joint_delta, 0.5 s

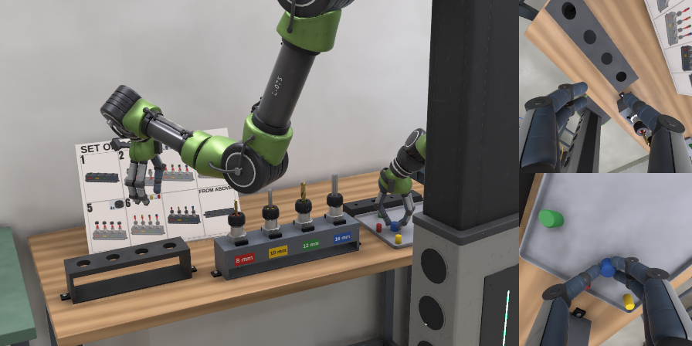R joints 19 -3 80 38 -56 112, 465 -295 850, 0 0 -100, -84 -54 0, 15, tips 0 -15 145, 12 16 147, -12 18 147. L joints 25 17 91 40 -96 110, 561 367 1057, 0 0 -100, 59 -80 1, 51, tips 0 35 146, 12 -33 146, -12 -33 147. Torso joints 821. Base. Camera -957 954 1690, 81 -47 -35, -51 -86 -3

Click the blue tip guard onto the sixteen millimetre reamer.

R486475636466405567485t500504499i500497499m500495499 L500500500500500500501t500500500i500500500m500499500 B500500500
